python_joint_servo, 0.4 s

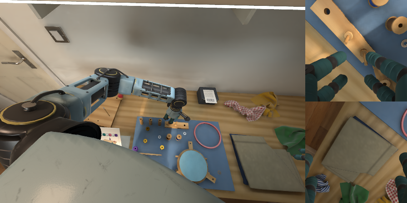R joints 88 94 -90 113 90 -88 -41, 378 -441 322, 0 0 -100, 50 87 1, 112, tips 19 -66 131, 19 66 131, -19 66 131, -19 -66 131. L joints 59 26 -92 89 61 -75 51, 427 70 106, 0 1 -100, -96 29 0, 24, tips 18 20 131, 19 -21 132, -19 -20 131, -19 20 131. Torso joints 844. Base. Head 29 57. Camera 115 31 751, 47 26 -84, 48 -88 0
right.servo_j([1.539, 1.646, -1.568, 1.976, 1.562, -1.537, -0.721])
right.gripper.move(0.112)
right.move_thumb(0.019, -0.066, 0.131)
right.move_index(0.019, 0.066, 0.131)
right.move_middle(-0.019, 0.066, 0.131)
right.move_ring(-0.019, -0.066, 0.131)
left.servo_j([1.031, 0.450, -1.603, 1.558, 1.069, -1.313, 0.888])
left.gripper.move(0.024)
left.move_thumb(0.018, 0.020, 0.131)
left.move_index(0.019, -0.021, 0.132)
left.move_middle(-0.019, -0.020, 0.131)
left.move_ring(-0.019, 0.020, 0.131)
torso.move(0.844)
base.move(0.000, 0.000, 0.000)
head.move(0.500, 1.000)

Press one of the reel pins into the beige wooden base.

left.servo_j([1.065, 0.426, -1.630, 1.540, 1.099, -1.298, 0.564])
left.move_index(0.019, -0.021, 0.131)
left.move_middle(-0.019, -0.021, 0.131)
head.move(0.499, 0.998)
